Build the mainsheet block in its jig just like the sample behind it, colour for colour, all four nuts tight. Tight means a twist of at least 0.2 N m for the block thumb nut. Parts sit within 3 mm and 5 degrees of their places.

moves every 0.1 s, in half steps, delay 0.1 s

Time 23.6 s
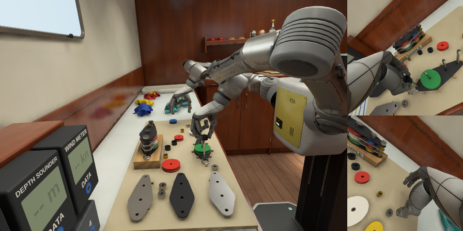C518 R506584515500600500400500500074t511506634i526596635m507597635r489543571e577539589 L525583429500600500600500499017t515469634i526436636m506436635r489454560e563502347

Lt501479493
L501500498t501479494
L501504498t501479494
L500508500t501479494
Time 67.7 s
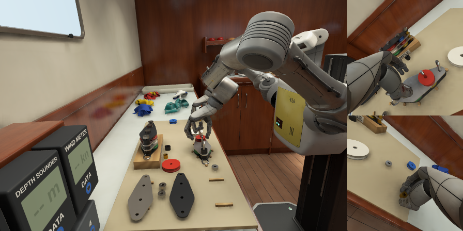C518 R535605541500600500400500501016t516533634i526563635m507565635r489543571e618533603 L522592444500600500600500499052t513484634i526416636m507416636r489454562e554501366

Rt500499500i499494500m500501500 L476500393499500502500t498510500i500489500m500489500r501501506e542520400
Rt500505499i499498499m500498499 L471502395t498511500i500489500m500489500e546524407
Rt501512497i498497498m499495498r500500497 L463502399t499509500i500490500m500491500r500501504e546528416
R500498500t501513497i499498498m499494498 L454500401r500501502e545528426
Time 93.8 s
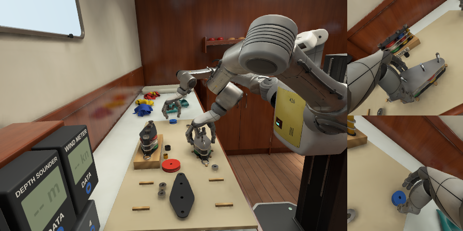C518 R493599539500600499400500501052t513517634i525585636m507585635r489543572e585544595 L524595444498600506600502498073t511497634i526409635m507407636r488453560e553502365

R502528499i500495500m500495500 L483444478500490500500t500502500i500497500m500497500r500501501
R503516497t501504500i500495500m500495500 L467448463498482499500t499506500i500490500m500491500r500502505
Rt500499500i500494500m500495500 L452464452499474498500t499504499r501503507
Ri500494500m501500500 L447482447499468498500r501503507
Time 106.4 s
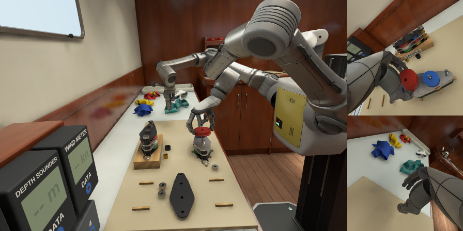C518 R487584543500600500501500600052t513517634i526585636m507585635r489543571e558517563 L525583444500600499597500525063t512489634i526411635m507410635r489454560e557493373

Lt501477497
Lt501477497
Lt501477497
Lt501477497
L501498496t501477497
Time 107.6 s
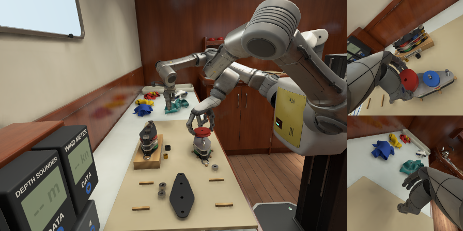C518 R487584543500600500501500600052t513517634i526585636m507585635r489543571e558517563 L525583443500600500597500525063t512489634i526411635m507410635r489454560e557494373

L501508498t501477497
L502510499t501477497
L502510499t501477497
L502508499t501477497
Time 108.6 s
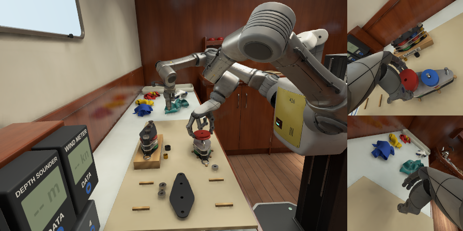C518 R487584543500600500501500600052t513517634i526585636m507585635r489543571e558517563 L525587444500600500597500525063t512489634i526411635m507410635r489454560e555495374

L503528497t501477497
L502528499t501477497
L502524499t500477497
Lt500477497
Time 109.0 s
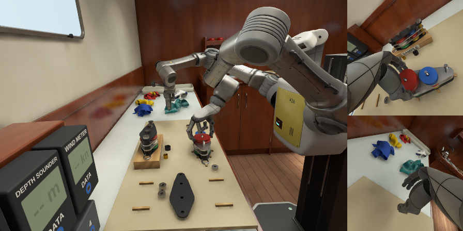C518 R487584543500600500501500600052t513517634i526585636m507585635r489543571e558517563 L525591444500600500597500525063t512490634i526411635m507410635r489454560e553497375

Lt500477497
Lt500477497
Lt500477497
L501500498t500484499i499508500m500508499
L501498498t500495500i500502500m500502500
L502494499t500501500i500499500m500499500
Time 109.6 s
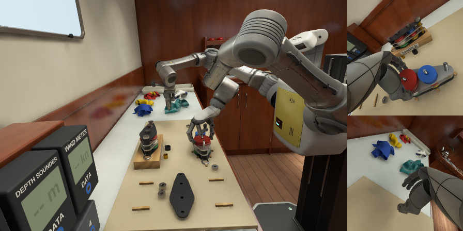C518 R487584543500600500501500600052t513517634i526585636m507585635r489543571e558517563 L525593444500600500597500525063t512490634i526411635m507410635r489454560e552498376

L502484499
L499468498i500499500m500499500
L489450495500496500500t500501500i500499500m500499500
L483444493500492500500t500502500i500497500m500497500e518482489
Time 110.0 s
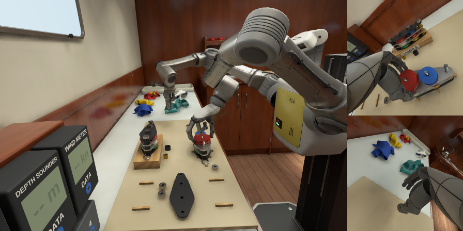C518 R487584543500600500501500600052t513517634i526585636m507585635r489543571e558517563 L524590444500600500597500525067t512492634i526409635m507409635r489454560e554497374

L489464495t499504500i500495500m500495500r500501504
Lt500502500i499496500r500503507
Lr500503507
Lr500501506
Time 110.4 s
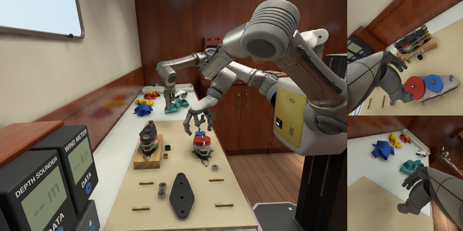C518 R488584543500600500501500600052t513517634i526585636m507585635r489543571e558517563 L522583443500600500596500528074t511495634i526405636m507404635r489455564e557494373

L499496498500496500500t500497500i500502500m500502500r500500505
L483492495500482500500t501494500i500505500m500506500
L467490490500470500500t501491500i500509500m500509500
L462496489500464500500t502490500i500510500m500511500
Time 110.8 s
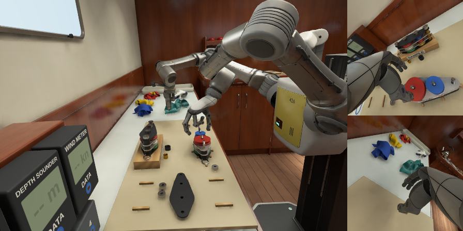C518 R488584543500600500501500600052t513517634i526585636m507585635r489543571e558517563 L520582443500600500594500534070t512492634i526406636m507406635r489456571e556494374

L464504489499462502500t502489500i500511500m500511500
L467508490499462502500t502490500i500511500m500511500
L469510491499464502500t501492500i500505500m500505500
L471510491500464500500t500498500i500505500m500505500
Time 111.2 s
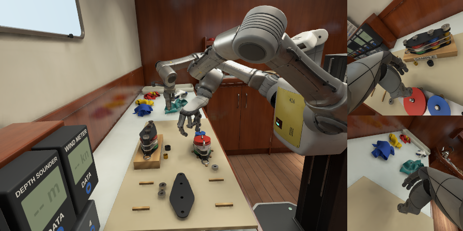C518 R487584543500600500501500600052t513517634i526585636m507585635r489543571e558517563 L512582441501600500581500558044t514479634i526420636m507420635r489456571e553496379

L471510491500464500500t500498500e484516533
L473510492499462502500m500502500
L474510490499462502500t500491499i500505499m500504499r500500498
L474510490499464502500t500499500i500500499m499500500r500500501
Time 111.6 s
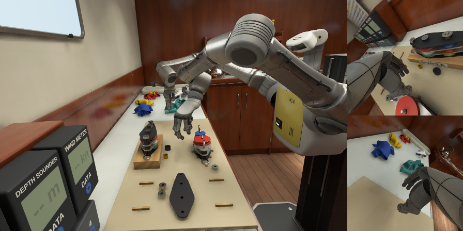C518 R487584543500600500501500600052t513517634i526585636m507585635r489543571e558517563 L505585439501600500562500578035t514476634i526424636m507424635r489456571e550499386

L472510490500464500500i500499500m500499500r500500501
L471510491502464501500r500500501
L471510491499464502500
L471510491499464502500
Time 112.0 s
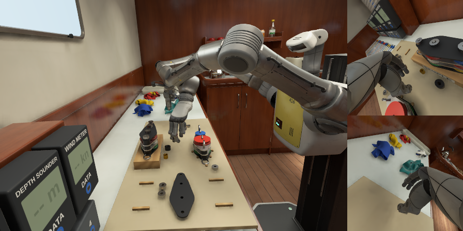C518 R487584543500600500501500600052t513517634i526585636m507585635r489543571e558517563 L499587437501600500538500592034t515474634i526424635m507424635r489456572e546504391

L469512491500464500500
L465514490500464500500
L464514489499464502500
L464512487499466502500
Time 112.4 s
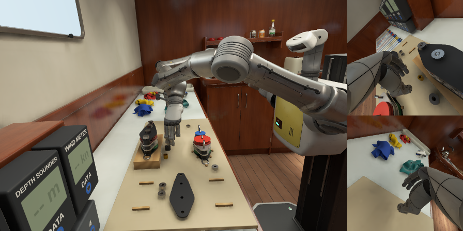C518 R487584543500600500501500600052t513517634i526585636m507585635r489543571e559517563 L492590436501600500512500599035t514475634i526424635m507424635r489456571e542511396

L470512489502474501500
L483506493501486502500
L497502497499496502500
hold
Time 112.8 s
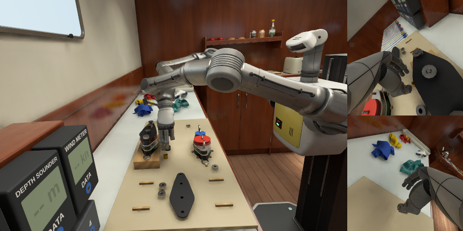C518 R487584543500600500501500600052t513517634i526585636m507585635r489543571e559517563 L485593434501600500492500600035t514475634i526424635m507424635r489456571e539518399

hold
L501514498t500498500i500502500m500502500
L501532498t501495500i500505500m500505500
L502544499
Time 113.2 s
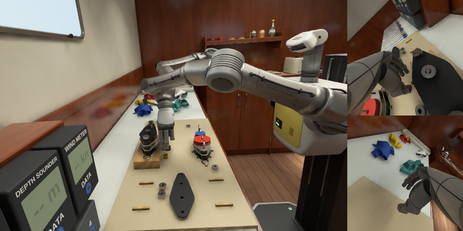C518 R488584543500600500501500600052t513517634i526585636m507585635r489543571e559517563 L485594434500600500492500600034t514474634i526425635m507424635r489456571e539519400

L502546499t501496500i500505500m500505500
L502538499t501497500i500505500m500505500
L503526497t500497500i500505500m500505500
L503512497t500497500i500505500m500505500
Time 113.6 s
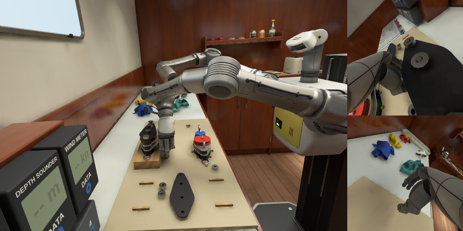C518 R487584543500600500501500600052t513517634i526585636m507585635r489543571e559517563 L485604434500600500492500600022t515469634i526431635m507431635r489456571e537524400

Lt500497500i500505500m500505500
Lt501497500i500505500m500505500
Lt501496500i500505500m500501500
Lt500499500i500502500m500501500
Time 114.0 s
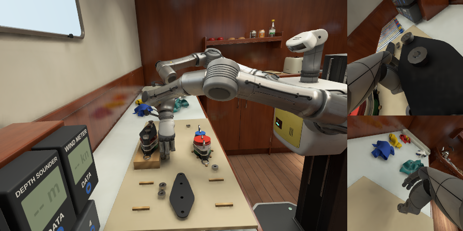C518 R487584543500600500501500600052t513517634i526585636m507585635r489543571e559517563 L485605434500600500493500600014t516466634i526437636m507436636r489456571e536525400

Lt500494498i499503498m500504498r500500499
Lt501488496i498506497m499507497r500500497
L504496499t501488496
L511482505500506500500t501488497r500500497
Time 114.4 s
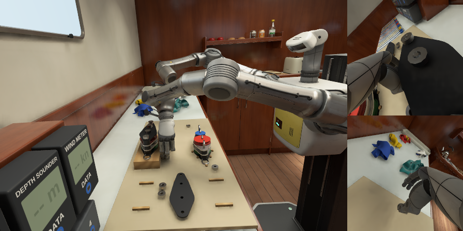C518 R487584543500600500501500600052t513517634i526585636m507585635r489543571e559517563 L485605434500600500493500600012t516465634i526438635m507437635r489456570e536525400

L521466515500514500500t501488497r500500497e511472505
L534462527500526500500t501488497i499506498r500500497e515462506
L544468536500534500500t501487496i499507498m500506497r500500497e517460507
L544474536500538500500t501486496r500499497
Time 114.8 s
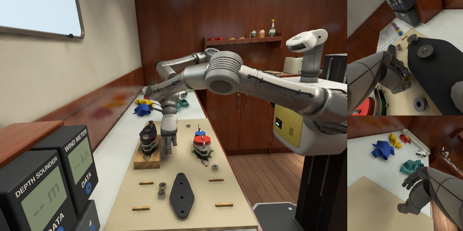C518 R487584543500600500501500600052t513517634i526585636m507585635r489543571e559517563 L489600438500600500503500600011t516465634i525438635m506438635r489456566e539518400

L540476533501538498500t501485495i498509497m500507497r500499497
L537476530501538498500t501484495r500499497
L537476530500536500500t501484495
L537478530502538501500t500484495r500499498
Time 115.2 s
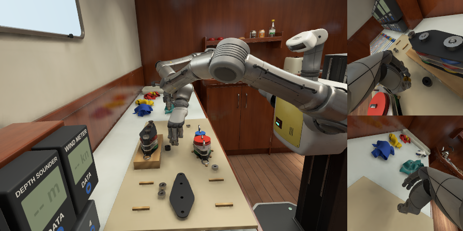C518 R487584543500600500501500600052t513517634i526585636m507585635r489543571e558517563 L497595445500600499531500595010t516464634i525438635m507438635r489455562e542510400

L536478527501538498500t500485495
L536478527501536498500t500485495r500498499
L534478527500536500500t500485495
L536478527502538501500t500485495
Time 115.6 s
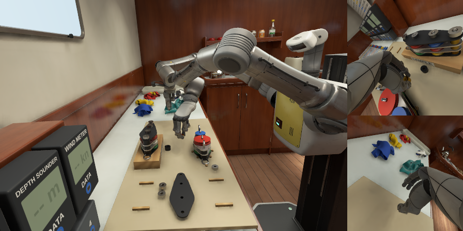C518 R487584543500600500501500600052t513517634i526585636m507585635r489543571e558517563 L504591452500600500556500583010t516464634i525438635m507438635r489454560e546504400

L535480529502538501500t500485495
L535478529500538500500t500485495
L536478527501538498500t500485495
L537476530501538498500t500485495e516480496
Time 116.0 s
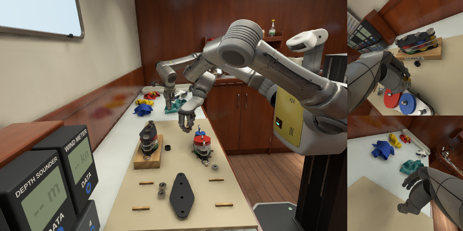C518 R487584543500600500501500600052t513517634i526585636m507585635r489543571e558517563 L512586459500600500577500563010t516464634i525438635m507438635r489453560e549499398

L538476532500536500500t500485495e515480498
L546474536502536501500t499485495
L546476536502536501500t499485495
L536498527500528500500t499485495
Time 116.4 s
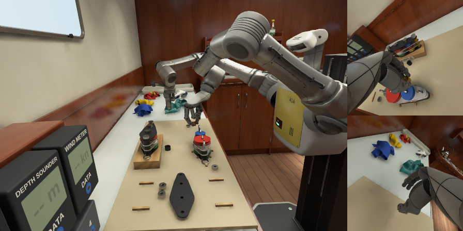C518 R487584543500600500501500600052t513517634i526585636m507585635r489543571e558517563 L520582466500600500592500539010t516464634i525438635m507438635r489453560e553495398

L525520520501518498500t499485495
L514520510t499485495
Lt499485495
Lt499485495
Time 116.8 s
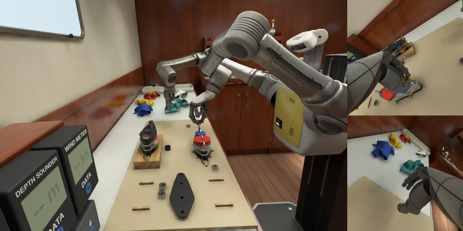C518 R487584543500600500501500600052t513517634i526585636m507585635r489543571e558517563 L525583471500600500597500525010t516464634i525438635m507438635r489453560e552495399

Lt499485495
Lt499485495
Lt499485495
Lt499485495
L502500499t498485495
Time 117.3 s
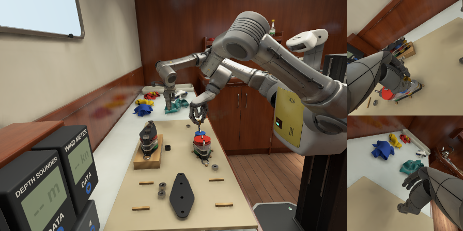C518 R487584543500600500501500600052t513517634i526585636m507585635r489543571e558517563 L525584471501600500597499526010t516464634i525438635m507438635r489453560e552495399

L502504499t498485495
L502508499t498485495
L501510498t498485495
L501510498t498485495
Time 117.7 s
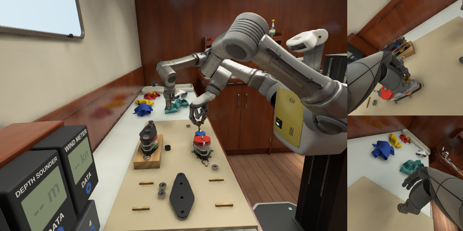C518 R487584543500600500501500600052t513517634i526585636m507585635r489543571e558517563 L525585471501600500597499526010t516464634i525438635m507438635r489453560e552496400

L503508497t498485495
Lt498485495
Lt498485495
Lt498485495
Lt498485495
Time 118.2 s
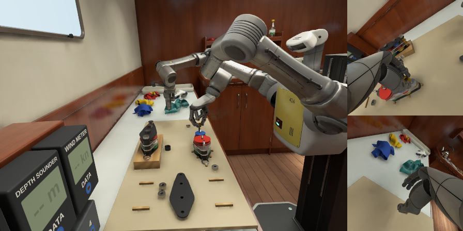C518 R487584543500600500501500600052t513517634i526585636m507585635r489543571e558517563 L525587471501600500597499526010t516464634i525438635m507438635r489453560e551497400

L501502498t498485495
L501514498t497485495
L502526499t497485495
L502530499t497485495
L502524499t497485495
